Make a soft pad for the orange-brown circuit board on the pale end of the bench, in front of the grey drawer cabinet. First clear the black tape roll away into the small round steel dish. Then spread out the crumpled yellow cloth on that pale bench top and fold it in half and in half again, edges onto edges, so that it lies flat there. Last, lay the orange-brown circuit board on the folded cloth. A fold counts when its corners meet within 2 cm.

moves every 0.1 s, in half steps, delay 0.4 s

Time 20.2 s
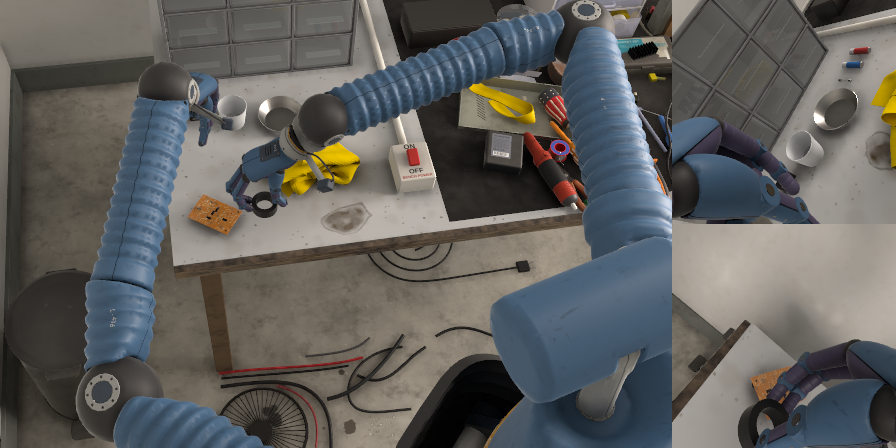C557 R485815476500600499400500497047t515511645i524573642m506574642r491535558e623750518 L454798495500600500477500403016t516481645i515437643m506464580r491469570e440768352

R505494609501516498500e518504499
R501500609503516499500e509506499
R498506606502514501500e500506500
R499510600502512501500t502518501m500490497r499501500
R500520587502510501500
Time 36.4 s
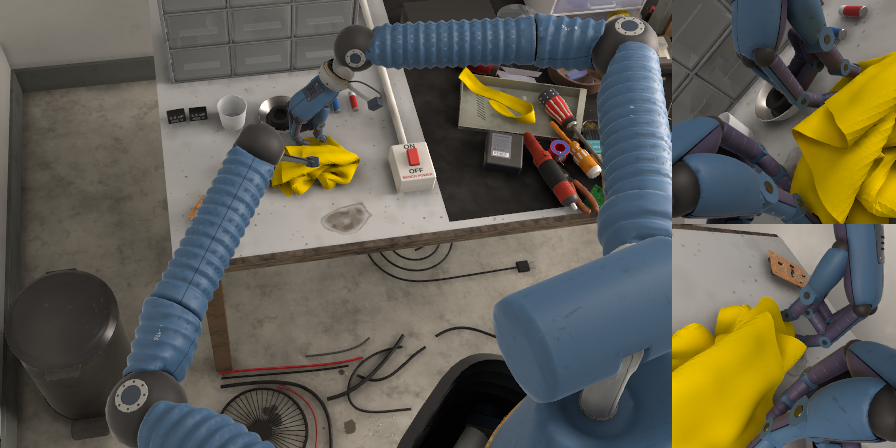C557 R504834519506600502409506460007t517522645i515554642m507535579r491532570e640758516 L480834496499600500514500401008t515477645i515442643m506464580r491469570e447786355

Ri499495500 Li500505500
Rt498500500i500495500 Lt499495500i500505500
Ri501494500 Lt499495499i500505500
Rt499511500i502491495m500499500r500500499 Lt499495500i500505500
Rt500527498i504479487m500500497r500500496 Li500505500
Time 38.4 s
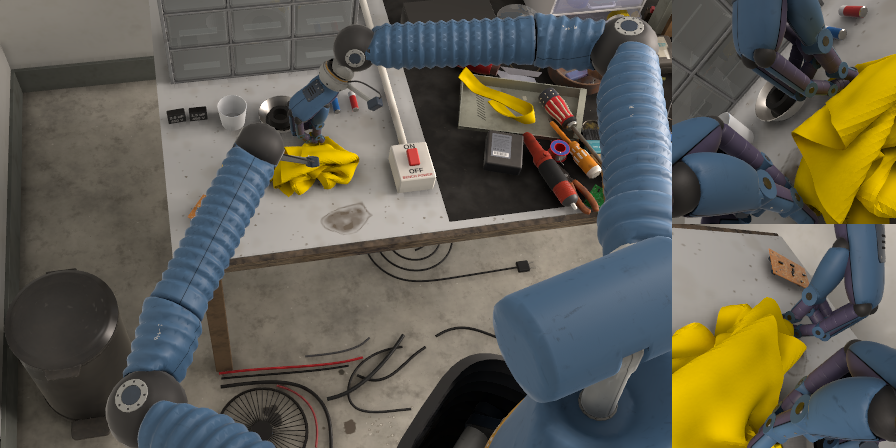C557 R504834519506600503409507460000t516527644i516540640m506537574r491535558e640758516 L480834496499600500514500401000t516471644i515457643m506464578r491468564e447786354

R500500496 L500500496m501500496r500499497
R502492494499504502500m501500496 L498492495500502500500r500499497
R506482492498510504500 L495482491500504500500i508536476r500498498
R509464489498516506500 L493464486501506498500
R513450486499520506500m500500496 L490452483501508498500
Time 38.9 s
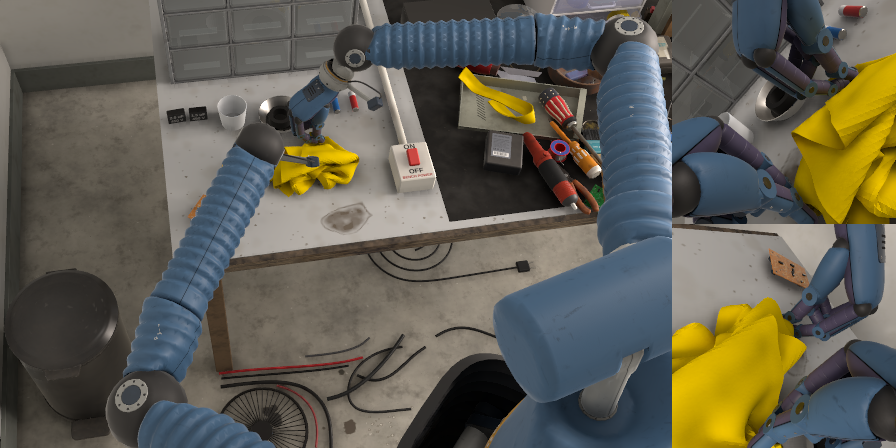C557 R504834519506600503409507460000t516527644i516540640m506537572r490536557e640758516 L480834496499600500514500401000t516471644i515457643m506463577r491466560e446786354

R513444486499522506500 L489448480500510500500
R513450486498522506500 L490452483500508500500
R508462491498516506500 L492462488501506498500
R505476493498510504500 L494476493
Rm500500497 L498488495500502500500
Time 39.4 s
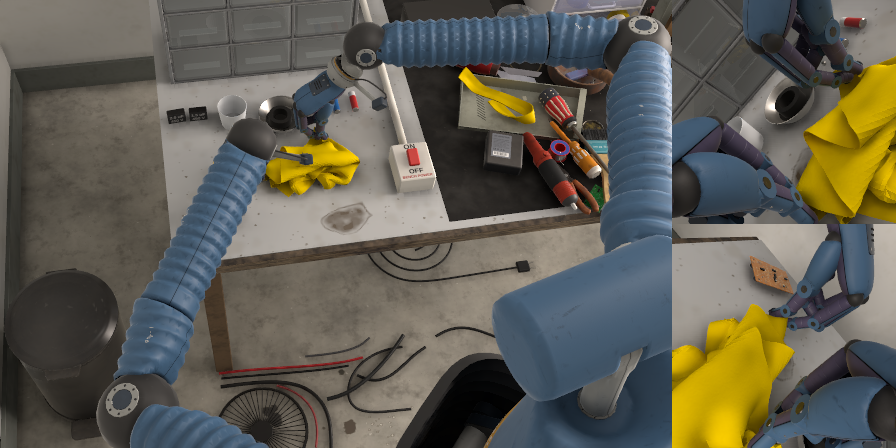C557 R506826517502600501404502473000t516527644i516540641m507538570r490536557e647756515 L478826493500600500508500400000t516470644i515457643m506463577r491464558e443782351

hold
R502496496
hold
hold
hold
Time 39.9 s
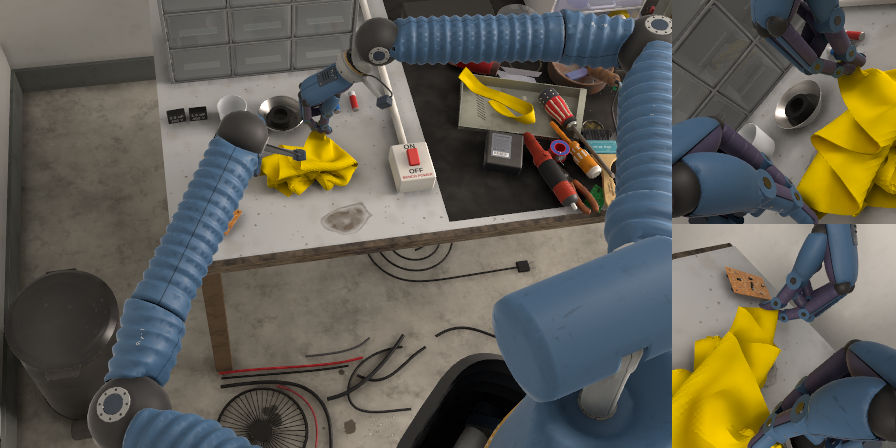C557 R507821515500600500402499481000t516527644i516540641m506538569r490536557e651755514 L476821492500600500505500400000t516470644i515457643m506463577r491464558e442780350

R506486492500504500500 L499488493500502500500e499492502
R512474481500510500500 L497476486500504500500
R522456468500516500500 L493456475500508500500
R530440456502522501500 L491440466500512500500
R538426447501528498500e542476490 L484424456500514500500
R544416438501532498500 L486416451500516500500
R547412435500534500500 L485412450500516500500e479464469
R549412436500534500500 L485410450500518500500e481462472
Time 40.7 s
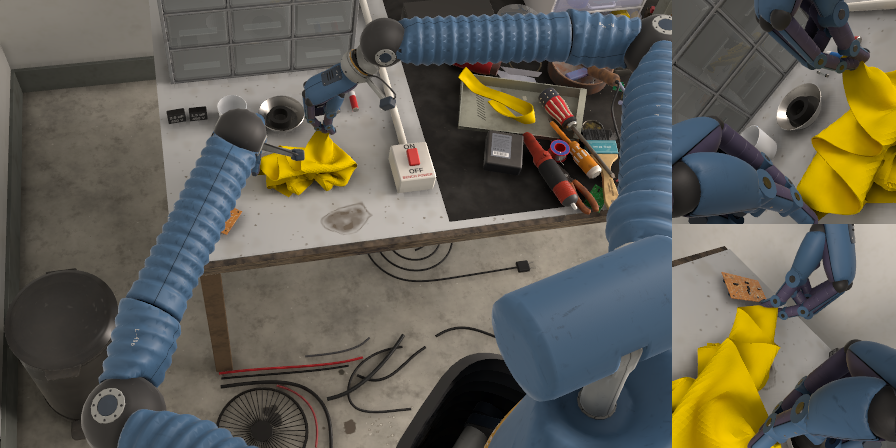C557 R511813510499600500400499492000t516527644i516540641m506538569r490536557e657753512 L475813488500600500499500400000t516470644i515457643m506463577r491464558e439776346

R549412436500536500500 L485412450498518499500e482464471
R547412435499534497500 L485414450499516497500m500500496e483466473
R544418432498532495500 L482418445499516497500
R544420428498530495500i507469479 L483420438500516500500
R546428419496526494500 L482426431500514500500
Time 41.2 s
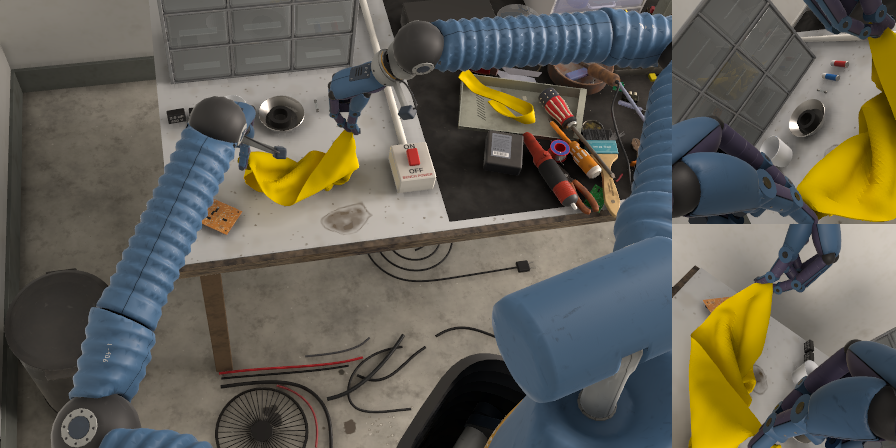C557 R524791494499600501403499523000t517527644i516540641m506538569r490536557e668747509 L471791475499600500484500401000t516470644i515457643m506463577r491464558e433766337

R545434415493524491500 L486434426498512499500m501500496
R538444421493520491500t502541493 L484444430498510499500
R532454431493514491500 L487454438498508499500t502459492
R524468449495510491500 L491468455500506500500m500500496
R515478465496506494500 L496478470500504500500e496492485
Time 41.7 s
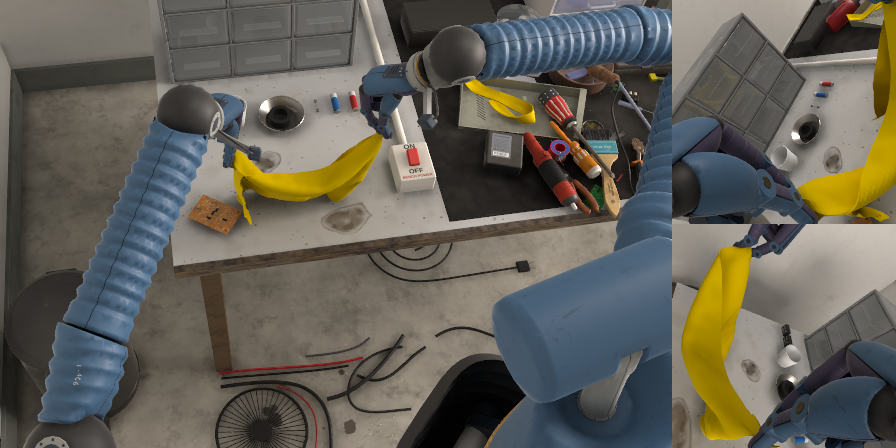C557 R536772475503600497412504547000t517527644i516540641m506538569r490536557e668743508 L466772459500600501472500404000t516470644i515457643m506463576r491464558e427759325

R506486481 L496490483e499494493
hold
R502496496499500497500 L502496496498500499500
Lm500500496
L501496498
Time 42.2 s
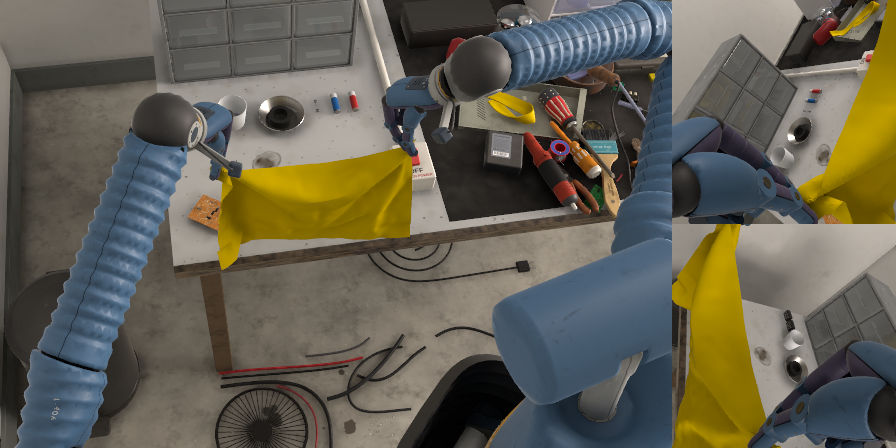C557 R541765463507600494417509555000t517527644i516540641m506538569r490536557e664740510 L464765449500600500467500406000t516470644i515457643m506463575r491464558e425757317

R499496497
Lm501500496
hold
hold
Lm500500496
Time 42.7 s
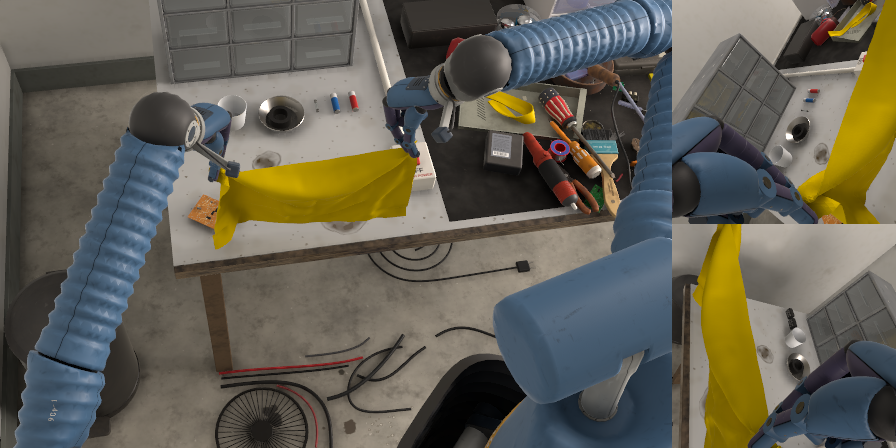C557 R541765463508599493417510555000t517527644i516540641m506538569r490536557e663739510 L464765449500600500467500406000t516470644i515457643m506462573r491464558e425756317

hold
hold
hold
hold
hold
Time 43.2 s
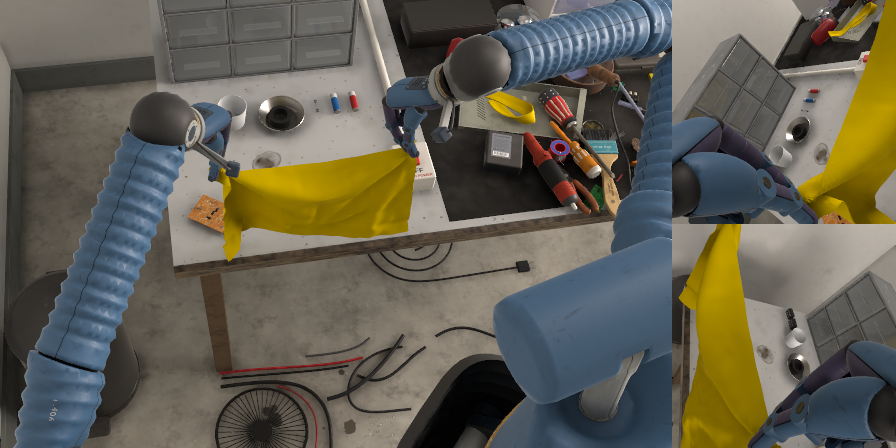C557 R541765463508599493417511555000t517527644i516540641m506538569r490536557e663739510 L464765449500600500467500406000t516470644i515457643m506462572r491464558e425756317

hold
hold
hold
hold
hold
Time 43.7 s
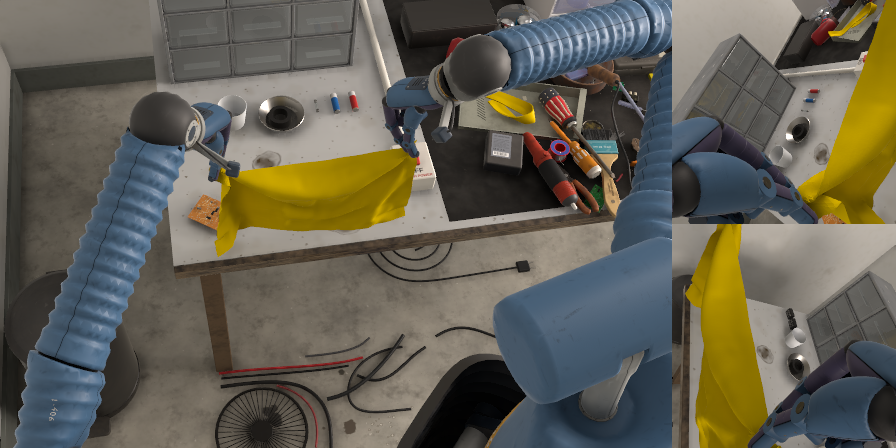C557 R541765463508599493417511555000t517527644i516540641m506538569r490536557e663739510 L464765449500600500467500406000t516470644i515457643m506462572r491464558e425756318

hold
hold
hold
hold
hold
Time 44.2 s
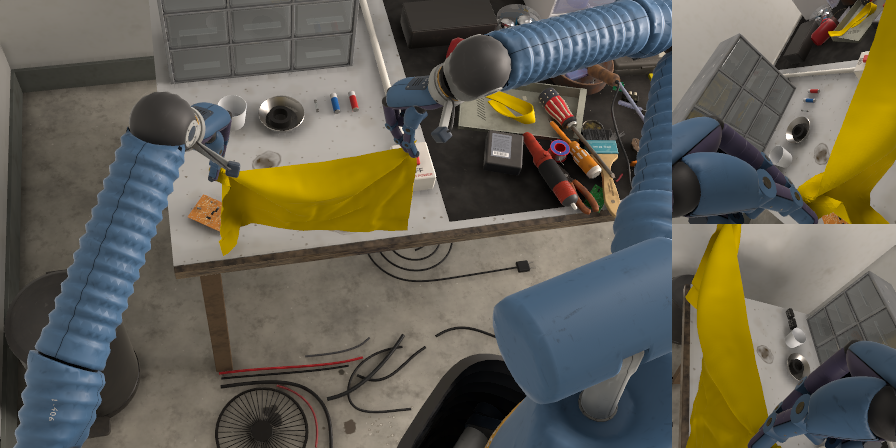C557 R541765463508599493417511555000t517527644i516540641m506538569r490536557e663739510 L464765449500600500467500406000t516470644i515457643m506462572r491464558e425756318

hold
hold
hold
hold
hold
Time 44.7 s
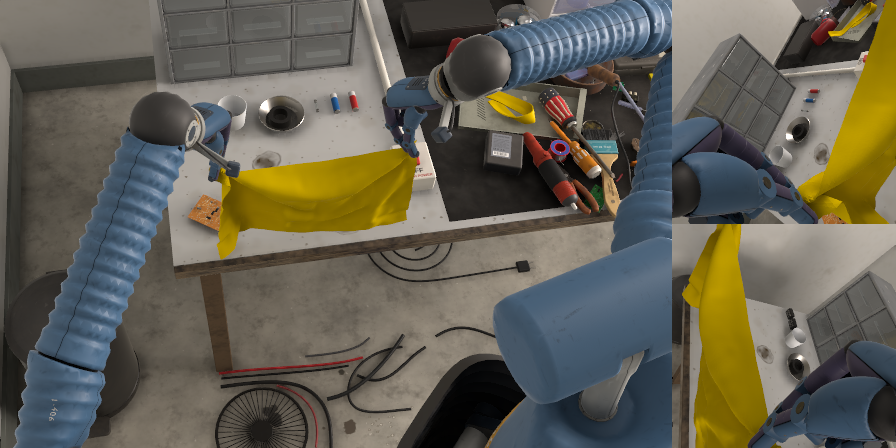C557 R541765463508599493417511555000t517527644i516540641m506538569r490536557e663739510 L464765449500600500467500406000t516470644i515457643m506462572r491464558e425756317

hold
hold
hold
hold
hold
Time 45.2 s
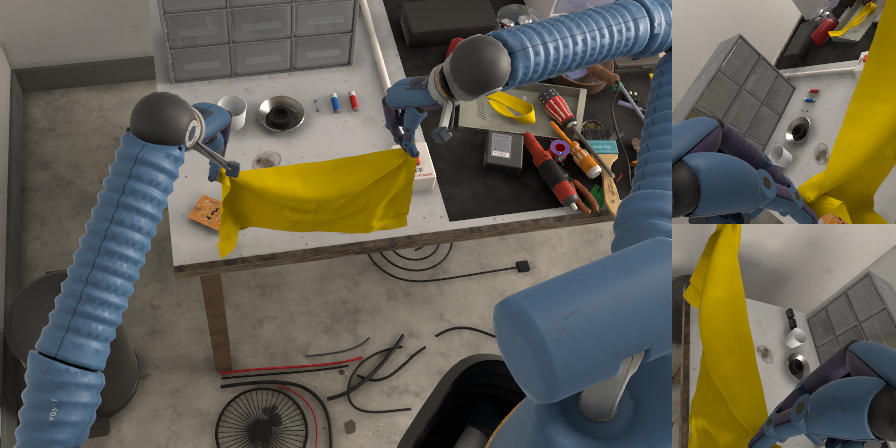C557 R541765463508599493417511555000t517527644i516540641m506538569r490536557e663739510 L464765449500600500467500406000t516470644i515457643m506462572r491464558e425756317

hold
hold
hold
hold
hold
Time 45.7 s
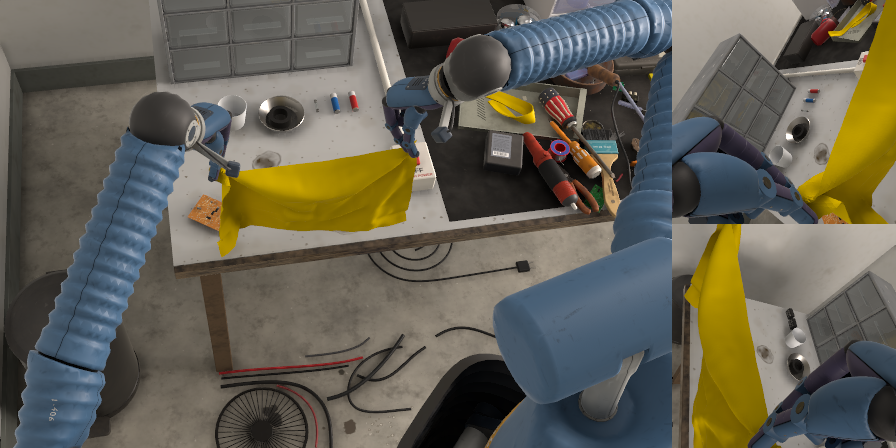C557 R541765463508599493417511555000t517527644i516540641m506538569r490536557e663739510 L464765449500600500467500406000t516470644i515457643m506462572r491464558e425756317

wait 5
R503496497 L497496497
R510496498 L492496494
R513496499 L489496495
R513496499 L489496495
R512496498 L489498495
R512496498 L487498494
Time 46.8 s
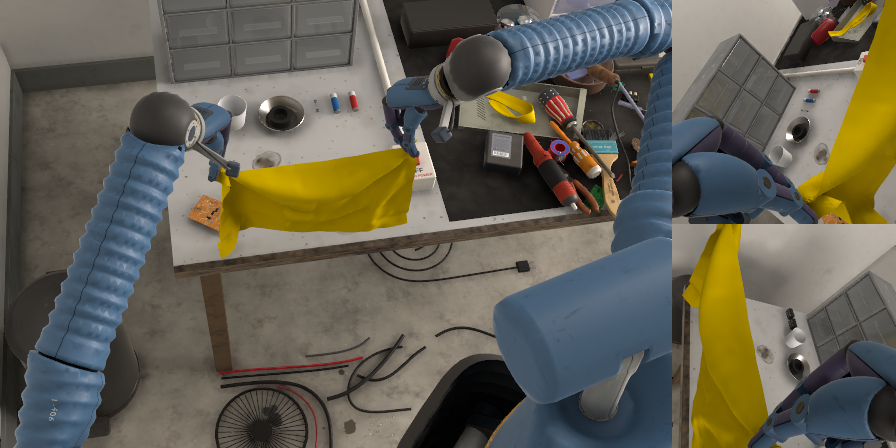C557 R542765463508599493417511555000t517527644i516540641m506538569r490536557e664740510 L463765449500600500467500406000t516470644i515457643m506462572r491464558e425756317

R512496498 L489496495
R513496499 L490496493
R513498499 L490496493
R500496496 L502496496
R495496496
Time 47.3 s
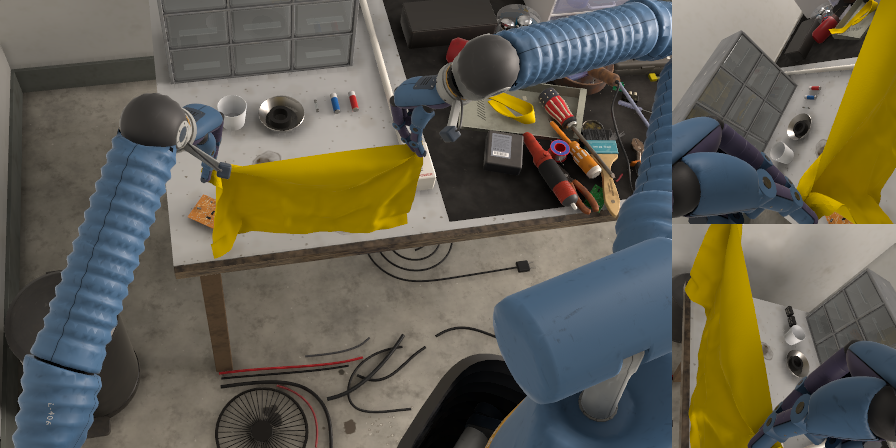C557 R545765464508599493417510555000t517527644i516540641m506538569r490536557e668741508 L460765448500600500467500406000t516470644i515457643m506462572r491464558e425757316

hold
hold
hold
hold
hold
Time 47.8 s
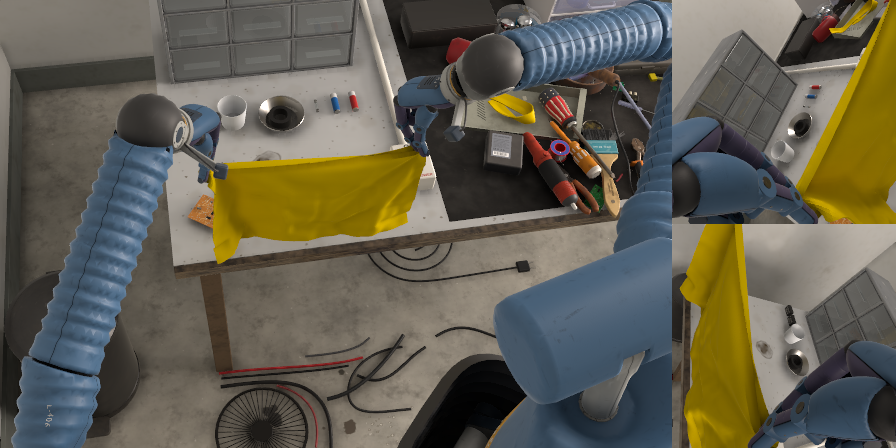C557 R546765464508599493417510555000t517528644i516540641m506538569r490536557e668741508 L460765448500600500467500406000t516470644i515457643m506462572r491464558e425757316

hold
hold
hold
hold
R502498496
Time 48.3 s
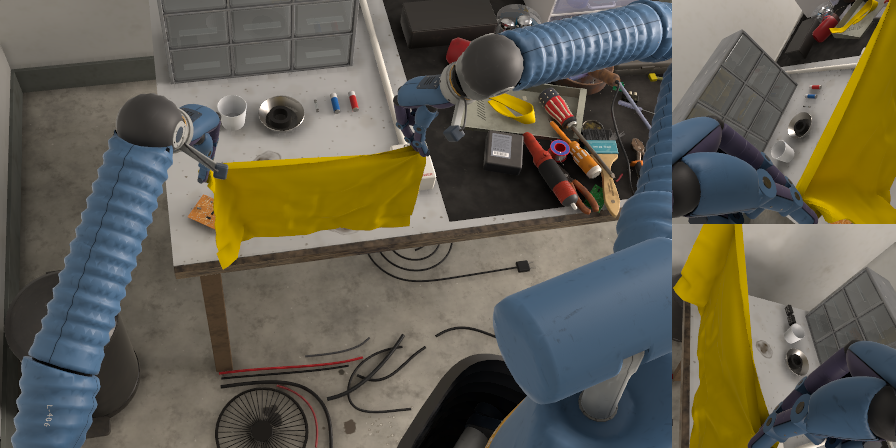C557 R546765464508599493417510555000t517528644i516540641m506538569r490536557e668741508 L460765448500600500467500406000t516470644i515457643m506462572r491464558e425757316

R499506493497500497500 L499504493
R497514488493498495500 L497514486
R492530483491498492500 L498530480
R492544479488498488500 L497542477502500501500
R491558481488496488500 L498556480
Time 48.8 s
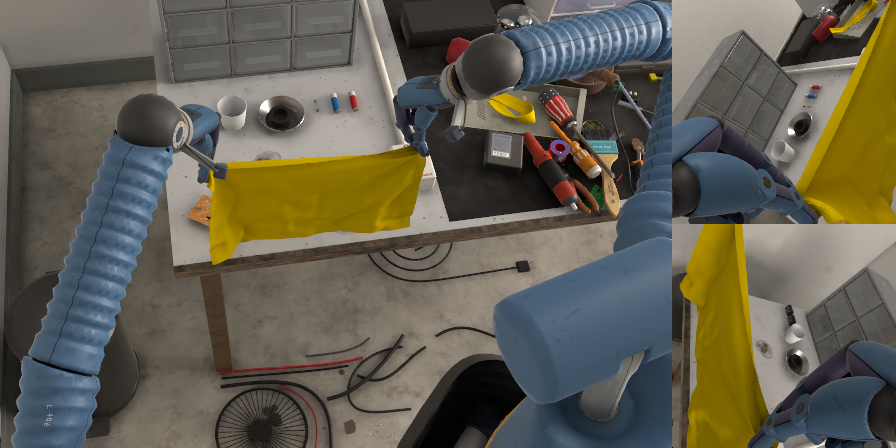C557 R546765464508599493417511555000t517528644i516540641m506538569r490536557e668741508 L460765448500600500467500406000t516470644i515457643m506462572r491464558e425757316

R493564486490496489500 L498566484
R497566497492498492500 L499568493
R498564506494500498500 L498566504e504534500
R498556519499500502500 L498556521
R496548529506500507500 L494546534
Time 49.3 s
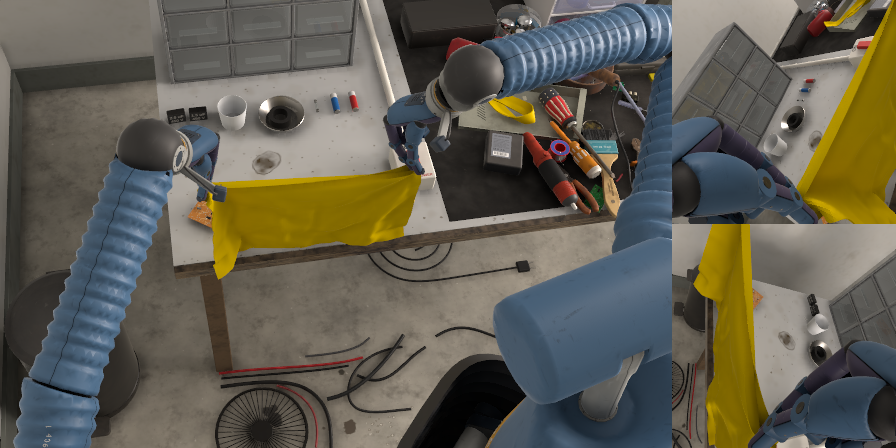C557 R544779459518597483417525550000t516528644i516540641m506538569r490536557e663743510 L459779443500600500467500406000t516470644i515457643m506462572r491464558e424766309

R493538541510502511500 L493540547
R493534547512504512500 L489534556
R493530551514504513500 L489530561
R492528553515504515500 L487530562
R492528553515504515500 L488530562
